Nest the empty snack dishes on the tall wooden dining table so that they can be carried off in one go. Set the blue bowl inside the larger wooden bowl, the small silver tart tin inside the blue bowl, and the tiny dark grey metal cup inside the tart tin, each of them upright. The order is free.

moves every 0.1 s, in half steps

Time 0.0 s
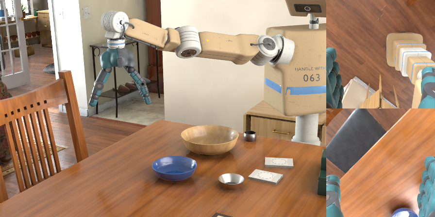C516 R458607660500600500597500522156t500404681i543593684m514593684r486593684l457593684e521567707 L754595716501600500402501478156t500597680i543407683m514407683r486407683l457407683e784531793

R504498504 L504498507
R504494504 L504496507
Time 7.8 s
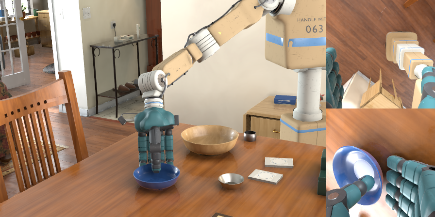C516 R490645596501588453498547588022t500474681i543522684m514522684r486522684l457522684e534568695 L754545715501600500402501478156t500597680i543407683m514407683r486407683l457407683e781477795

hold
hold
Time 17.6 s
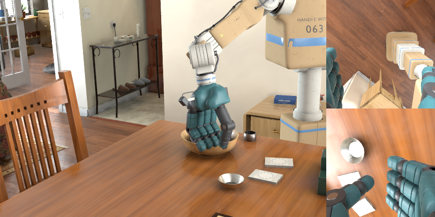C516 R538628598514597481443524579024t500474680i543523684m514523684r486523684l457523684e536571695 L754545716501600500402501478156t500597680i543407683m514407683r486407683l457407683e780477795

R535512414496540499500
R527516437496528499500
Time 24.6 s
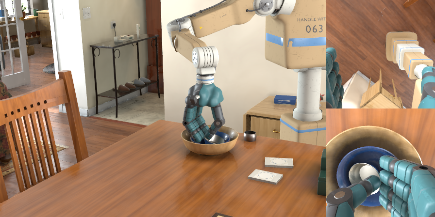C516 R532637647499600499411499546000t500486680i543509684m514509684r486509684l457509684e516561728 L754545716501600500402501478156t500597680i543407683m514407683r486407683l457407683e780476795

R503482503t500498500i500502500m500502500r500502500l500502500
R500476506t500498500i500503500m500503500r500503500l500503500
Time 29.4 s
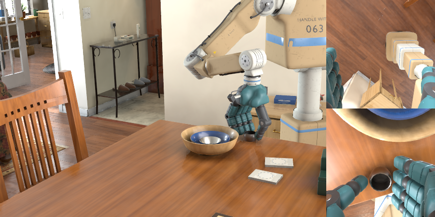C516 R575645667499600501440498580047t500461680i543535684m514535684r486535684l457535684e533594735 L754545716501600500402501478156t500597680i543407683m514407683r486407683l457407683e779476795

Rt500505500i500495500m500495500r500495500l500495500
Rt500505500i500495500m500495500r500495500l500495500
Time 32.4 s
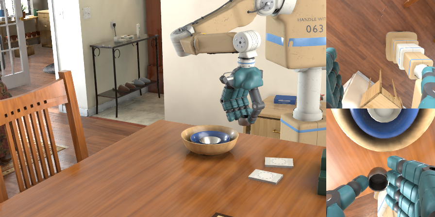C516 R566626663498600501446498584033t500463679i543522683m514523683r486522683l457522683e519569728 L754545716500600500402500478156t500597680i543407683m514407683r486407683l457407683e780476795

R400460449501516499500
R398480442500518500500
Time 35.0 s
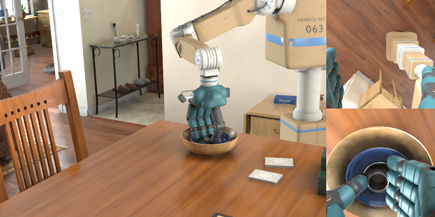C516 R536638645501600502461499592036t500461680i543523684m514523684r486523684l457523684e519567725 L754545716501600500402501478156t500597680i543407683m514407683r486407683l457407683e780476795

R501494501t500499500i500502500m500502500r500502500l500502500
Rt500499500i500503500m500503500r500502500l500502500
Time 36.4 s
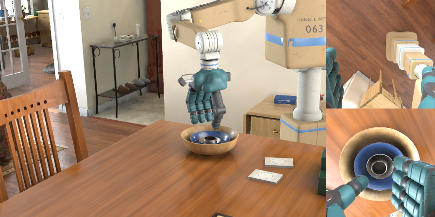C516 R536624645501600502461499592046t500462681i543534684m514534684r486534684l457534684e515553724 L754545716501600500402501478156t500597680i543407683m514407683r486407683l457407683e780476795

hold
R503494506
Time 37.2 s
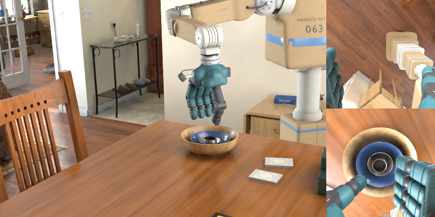C516 R536619645501600502461499592058t500457681i543541684m514541684r486541684l457541684e514549723 L754545716501600500402501478156t500597680i543407683m514407683r486407683l457407683e780476795

R500430503t500481500i500518500m500518500r500518500l500518500
R499426501t500480500i500518500m500518500r500518500l500518500
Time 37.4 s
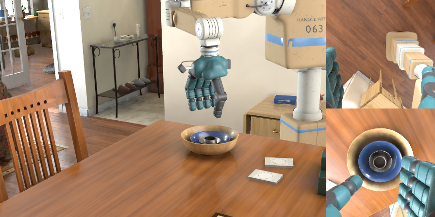C516 R536611644501600502461499592079t500447681i543552684m514552684r486552684l457552684e513541723 L754545716501600500402501478156t500597680i543407683m514407683r486407683l457407683e780476795

R500430500t500479500i500519500m500519500r500519500l500519500
R501442501t500479500i500519500m500519500r500519500l500519500
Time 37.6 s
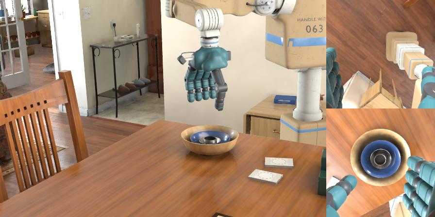C516 R536604644501600502461499592101t500436681i543563684m514563684r486563684l457563684e513533723 L754545716501600500402501478156t500597680i543407683m514407683r486407683l457407683e780476795

R500458506t500480499i500519499m500519499r500519499l500519499
R502476507t500481499i500517499m500517499r500517499l500517499
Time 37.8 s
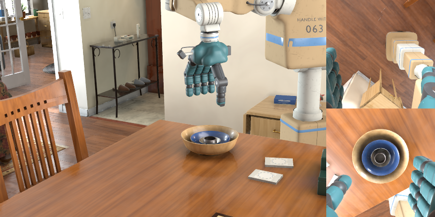C516 R536601644501600502461499592123t500426681i543575684m514575684r486575684l457575684e514527722 L754545716501600500402501478156t500597680i543407683m514407683r486407683l457407683e780476795

Rt500481499i500513500m500513500r500513500l500513500
Rt500480499i500511501m500511501r500511501l500511501
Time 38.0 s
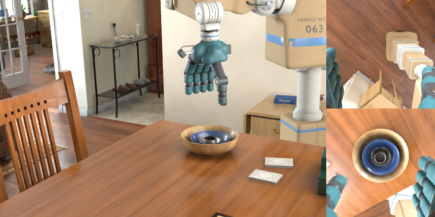C516 R536600644501600502461499592143t500415681i543583684m514583684r486583684l457583684e514526722 L754545716501600500402501478156t500597680i543407683m514407683r486407683l457407683e780476795

hold
Rt500492500i500505501m500505501r500505501l500505501
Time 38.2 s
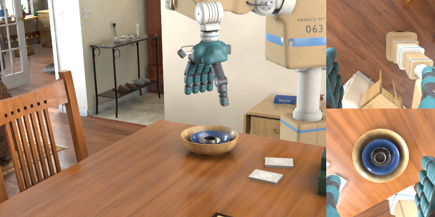C516 R536600644501600502461499592156t500405680i543588684m514588684r486588684l457588684e514526722 L754545716501600500402501478156t500597680i543407683m514407683r486407683l457407683e780476795

Ri500506499m500506499r500506499l500506499
R500496508
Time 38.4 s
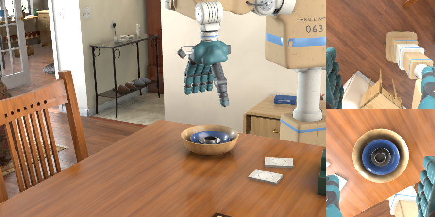C516 R536600644501600502461499592156t500403680i543591684m514591684r486591684l457591684e514526722 L754545716501600500402501478156t500597680i543407683m514407683r486407683l457407683e780476795

hold
hold
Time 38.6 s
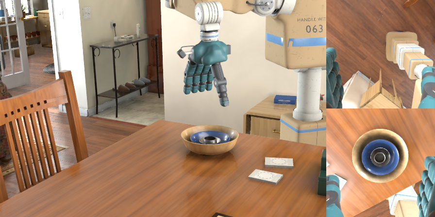C516 R536600644501600502461499592156t500403680i543593684m514593684r486593684l457593684e514525723 L754545716501600500402501478156t500597680i543407683m514407683r486407683l457407683e780476795

hold
hold
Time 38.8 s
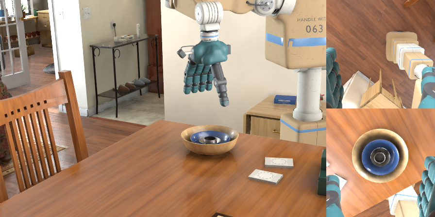C516 R536600644501600502461499592156t500403680i543593683m514593683r486593683l457593683e514525723 L754545716501600500402501478156t500597680i543407683m514407683r486407683l457407683e780476795

hold
hold
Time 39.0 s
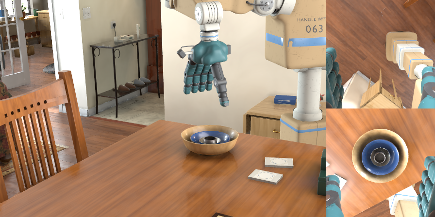C516 R536600644501600502461499592156t500404680i543593683m514593683r486593683l457593683e514525723 L754545716501600500402501478156t500597680i543407683m514407683r486407683l457407683e780476795

hold
hold
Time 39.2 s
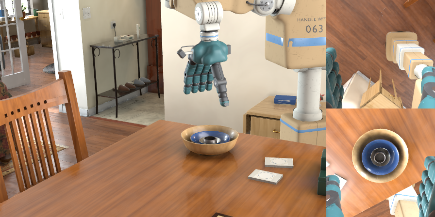C516 R536600644501600502461499592156t500404680i543593683m514593683r486593683l457593683e514525723 L754545716501600500402501478156t500597680i543407683m514407683r486407683l457407683e780476795

hold
hold
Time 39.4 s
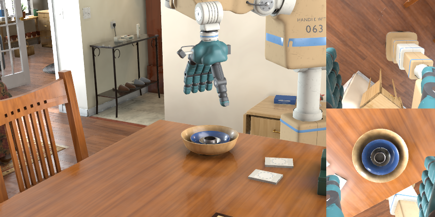C516 R536600644501600502461499592156t500404680i543593683m514593683r486593683l457593683e514525723 L754545716501600500402501478156t500597680i543407683m514407683r486407683l457407683e780476795

hold
hold
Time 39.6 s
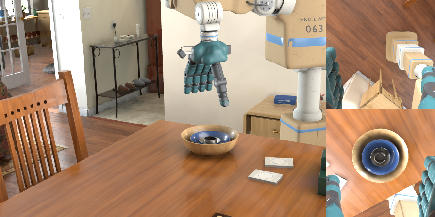C516 R536600644501600502461499592156t500404680i543593683m514593683r486593683l457593683e514525723 L754545716501600500402501478156t500597680i543407683m514407683r486407683l457407683e780476795

hold
hold
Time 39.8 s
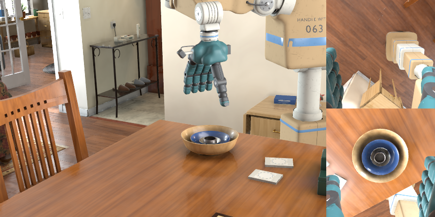C516 R536600644501600502461499592156t500404680i543593683m514593683r486593683l457593683e514525723 L754545716501600500402501478156t500597680i543407683m514407683r486407683l457407683e780476795

done
